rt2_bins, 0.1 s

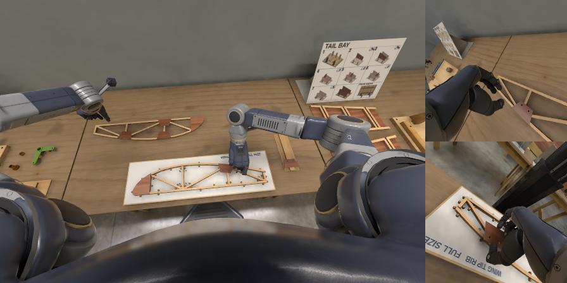R 304 -146 67, -1 -1 -100, -100 1 1, 22, tips 17 21 107, 17 71 108, 6 45 64, -10 42 57, -21 41 52. L 547 425 151, 0 0 -100, -58 -82 0, 18, tips 15 -30 124, 24 -64 125, 6 -64 125, -9 -40 66, -21 -39 59. Base. Head -6 63. Camera 97 -5 717, 45 -5 -89, -10 -100 0

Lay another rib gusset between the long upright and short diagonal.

0 124 144 128 128 128 128 237 128 128 128 128 128 128 128 128 128 128 128 128 128 128 128 128 128 128 128 128 128 206 128 128 128 128 128 128 128 128 128 128 128 128 128 128 128 128 128 128 128 128
